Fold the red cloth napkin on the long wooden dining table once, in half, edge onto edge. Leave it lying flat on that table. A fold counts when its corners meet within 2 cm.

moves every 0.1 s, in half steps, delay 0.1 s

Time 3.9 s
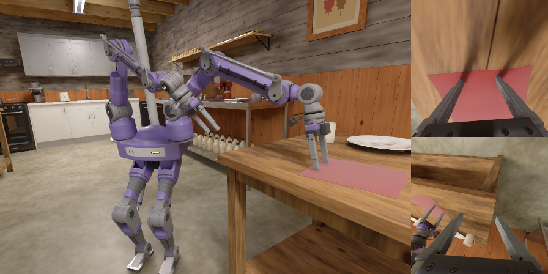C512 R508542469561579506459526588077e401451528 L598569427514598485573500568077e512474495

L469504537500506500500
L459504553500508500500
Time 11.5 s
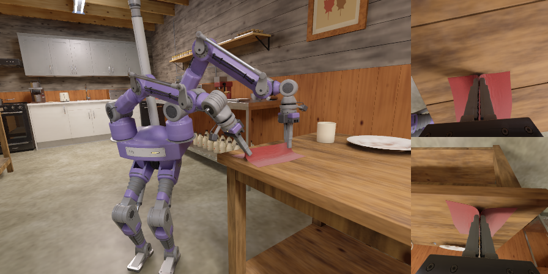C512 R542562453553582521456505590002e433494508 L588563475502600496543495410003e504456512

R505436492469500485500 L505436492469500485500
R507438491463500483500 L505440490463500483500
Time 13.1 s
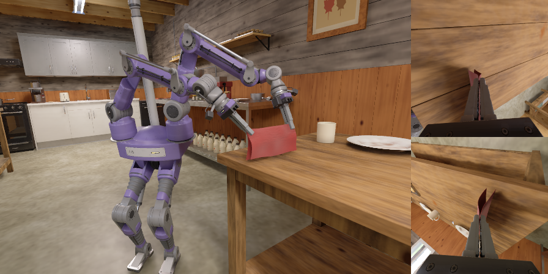C512 R543544450567573492461544581002e423470517 L590545472519590460539456419002e489446522

hold
hold
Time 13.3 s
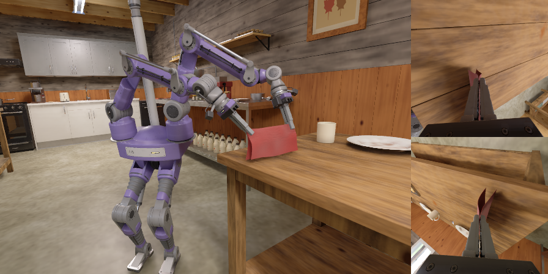C512 R543544450567573492461544581002e423470517 L590545472519590460539456419002e489446522

hold
hold
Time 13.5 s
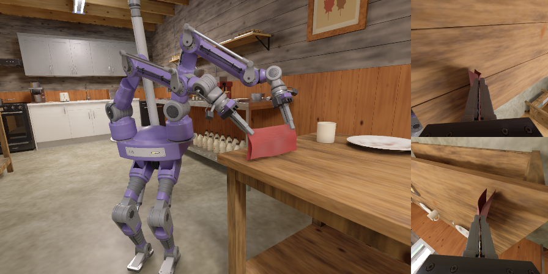C512 R543544450567573492461544581002e423470517 L590545472519590460539456419002e489446522

hold
hold
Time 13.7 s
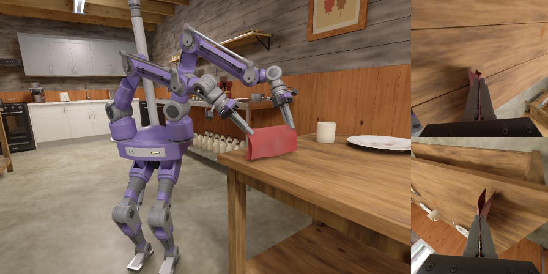C512 R543544450567573492461544581002e423470517 L590545472519590460539456419002e489446522

hold
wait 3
R495502510498500498500 L495502512498500500500
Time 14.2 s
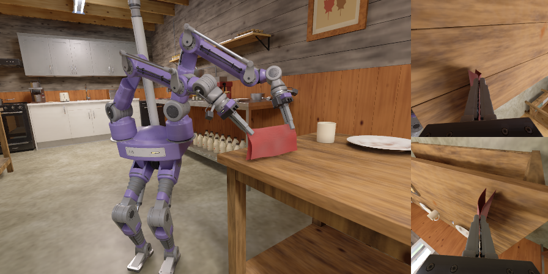C512 R543544450567573492461544581002e423470517 L590545472519590460539456419002e489446522

R488506523496500498500 L488506523496500498500
R480514540492500497500 L480514540492500495500
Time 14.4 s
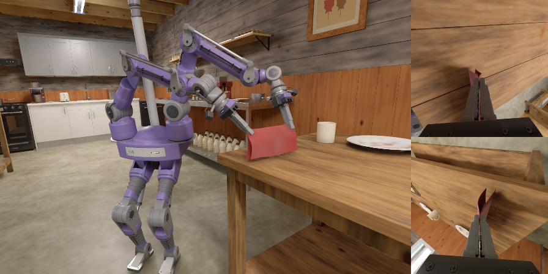C512 R543544451568573492462545581002e422470518 L589545473519589460539455419002e489446522

R475522552488500495500 L475522552488500495500
R473530556485500493500 L473532556485500493500
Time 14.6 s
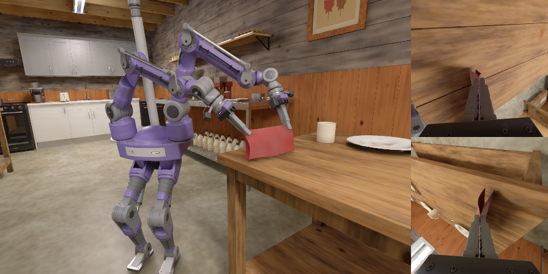C512 R541545455569572490462548579002e420466520 L587546477521588457538452421002e487445524

R473538556485500493500 L473538556485500493500
R473544554484500495500 L475544554485500493500
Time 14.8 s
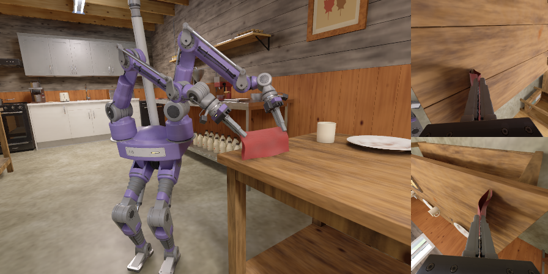C512 R538548461571569485464553576002e418462523 L584550483523585452536447424002e487444525

R475548552484498495500 L475550552485500493500
R477550550486498495500 L476548548486500495500
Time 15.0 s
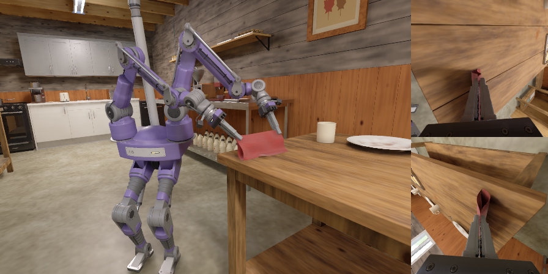C512 R535553467572566481465559573002e417460525 L581554489526581447535441427002e489444527

R478546544488500495500 L478544544490500495500
R483532531492500495500 L485534533494500497500
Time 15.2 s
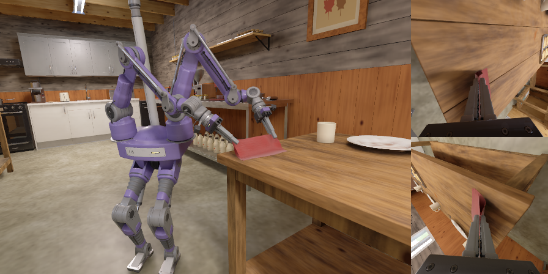C512 R532559473574563478466564569002e417460525 L579560495528577442533436431002e494446528

R490520519 L490520519496500500500
R495510510 L495510508
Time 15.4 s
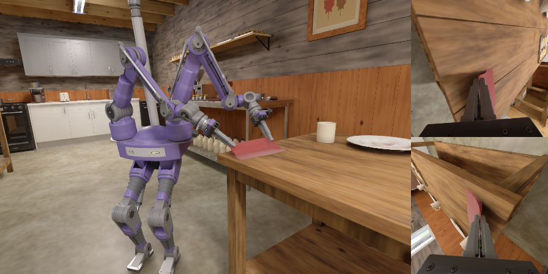C512 R530562476576561476468567567002e418460525 L577564499529575440532434433003e498447529

hold
L500500500
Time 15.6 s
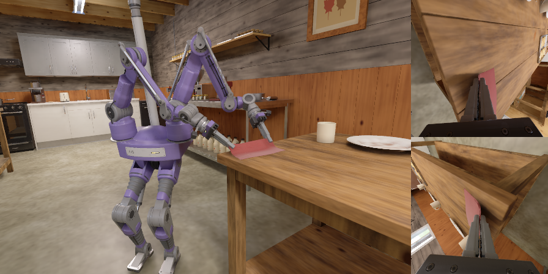C512 R530564477576561476468567567002e418461525 L576565500529574440532433433003e500448530

R500500500
hold
L500500500
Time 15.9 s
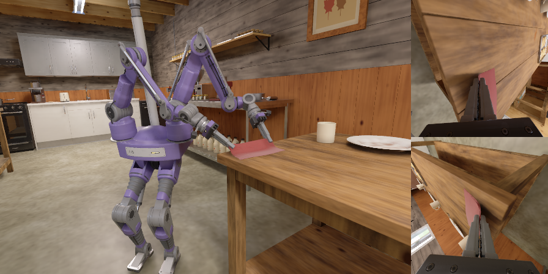C512 R530564477576561476468567567002e418461526 L576565500529574440532433433003e500448530

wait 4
R500500502498500500515 L500500502500500500515
L500500504
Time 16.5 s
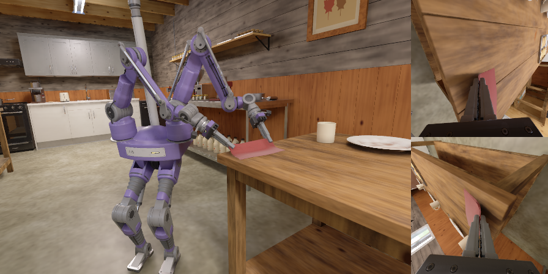C512 R530564477575561476468567567002e418461526 L576565500529574440532433433003e500448530

R500500502 L498500504
R498500504 L498500504
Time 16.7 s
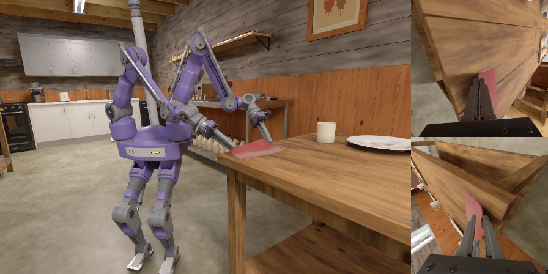C512 R530564478576561476468567567017e418461526 L576565500529574440532433433003e500448530

R492496503 L501494508
R486490505500500500506 L505484516
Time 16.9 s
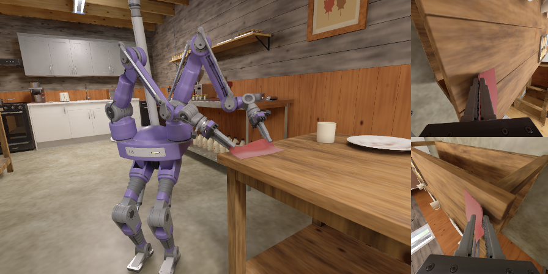C512 R529564478576561476468567567017e418461526 L576565501529574440532433433003e500448530

R478480504502500500500 L492468523506500503500
R470470503504500502518 L478458524512500505500
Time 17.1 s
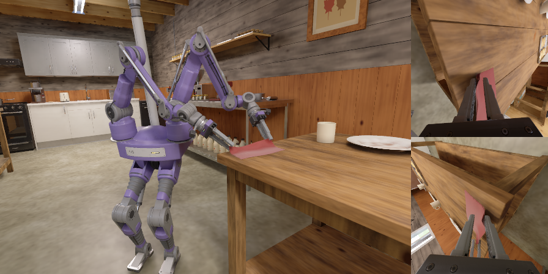C512 R528562479576561476468567567023e417459526 L576562503529575440533434433018e499447531

R464462501512500505500 L461468505517500508500
R464456499521500510518 L454486480521500510500
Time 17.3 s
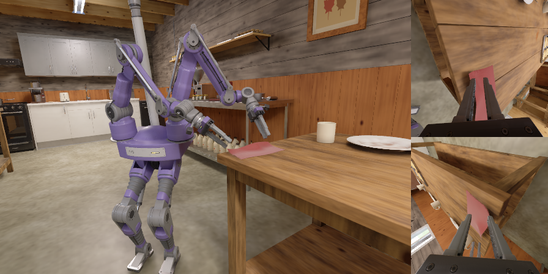C512 R524558479575562477467565568042e414457528 L573558505527579444534438429018e491444531

R470452493523500512500 L450500455523500510500
R477450490521500510513 L447506441521500510500
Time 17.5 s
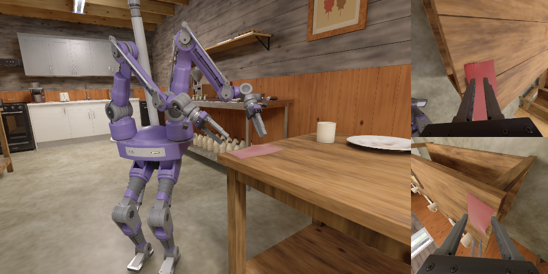C512 R520553479572567483464557574055e408453530 L568557502523584451537446424018e483442530

R483448490521500510500 L447514439519500510500
R485448493521500510509 L453522446517500510500
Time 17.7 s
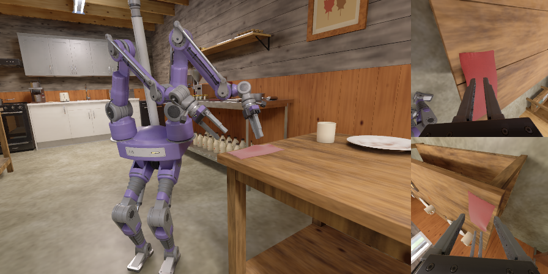C512 R518548478569571488462550578068e404450531 L562558495520589459538454420018e476441528

R491448493517500508500 L462534456515500507500
R495452493515500507503 L468540471512500505500
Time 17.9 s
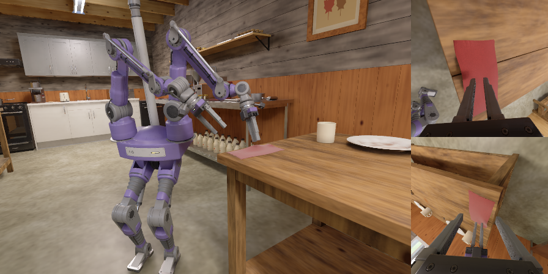C512 R516542477566574494460542582077e401449532 L557561489517592465540461417018e474441527

R496466496512500505500 L481534484508500505500
R498480498508500503500 L491524493
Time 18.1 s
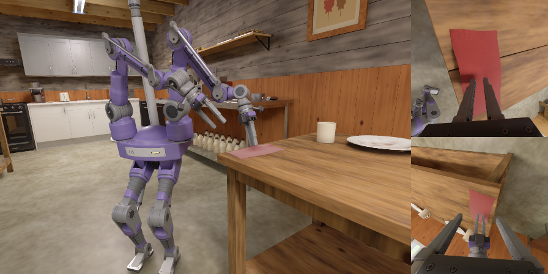C512 R515537476564577498459536584080e400448533 L554565487516594468540465416018e475442525

R500490500 L496512498
hold
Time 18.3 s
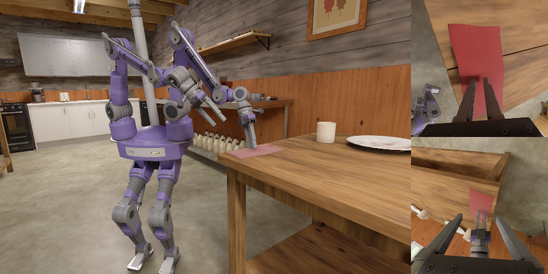C512 R515535476564577500459534585080e399448533 L553567486515594469541466415017e477442524

R500500500
hold
L500498500500500500506
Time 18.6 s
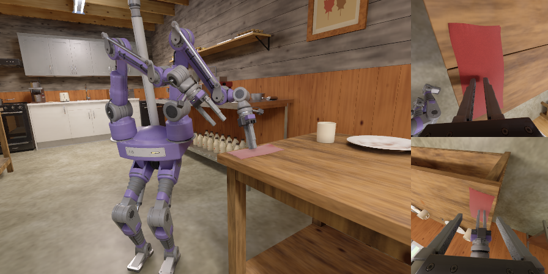C512 R515535476564577500459534585080e399448533 L553567486515594469541466415017e477442524

L502482502
L504464504500500500522
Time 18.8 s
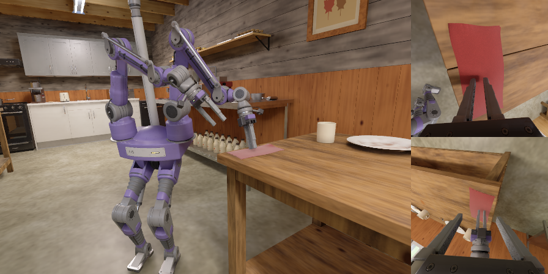C512 R515535476564577500459534585080e399448533 L553567486515594469541466415018e477442524

L509442509
L517424516500500500520
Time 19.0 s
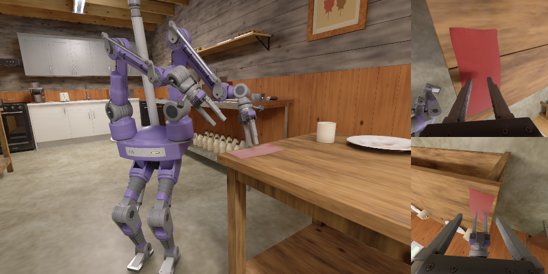C512 R515535476564577500459534585080e399448533 L554562487515594469541466415040e474441526

L526420526
L537424535500500500520
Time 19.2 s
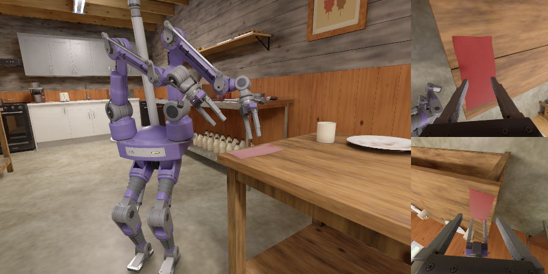C512 R515535476564577500459534585080e399448533 L556553489515594469541466415056e468440529

L548432547
L554440551500500500511
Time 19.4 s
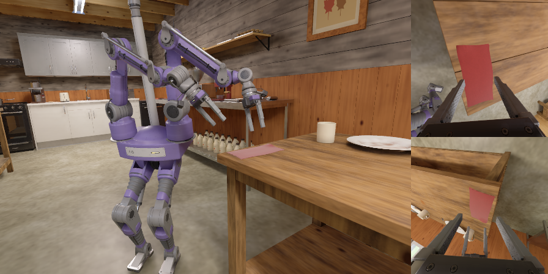C512 R515535476564577500459534585080e399448533 L560545493515594469541466415073e464440530

L546456542
L534474529
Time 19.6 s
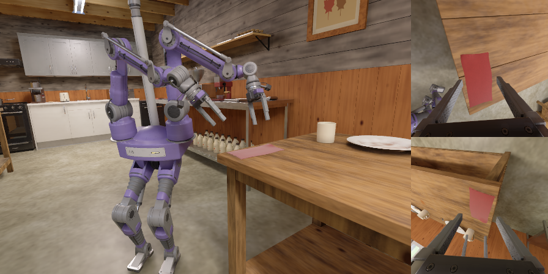C512 R515535476564577500459534585080e399448533 L566539499515594469541466415080e464440530

L517488516
hold
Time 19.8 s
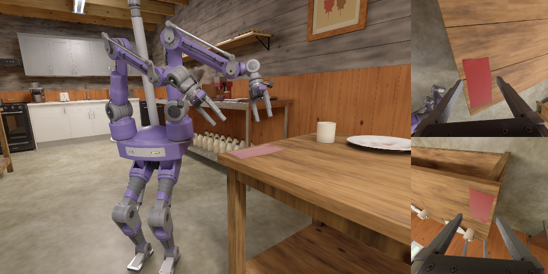C512 R515535476564577500459534585080e399448533 L569536502515594469541466415080e466440530

L500500500
hold
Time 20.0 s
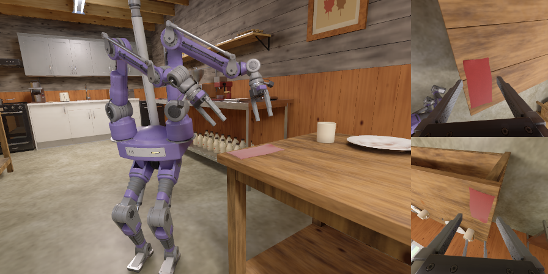C512 R515535476564577500459534585080e399448533 L569536502515594469541466415080e466440530

hold
hold
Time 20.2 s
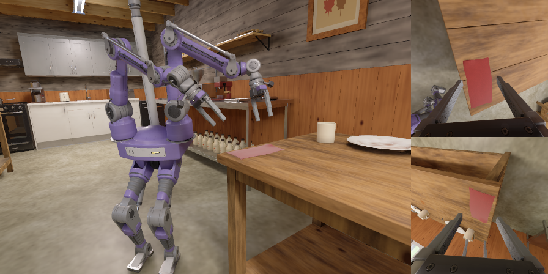C512 R515535476564577500459534585080e399448533 L569536502515594469541466415080e466440530

hold
hold
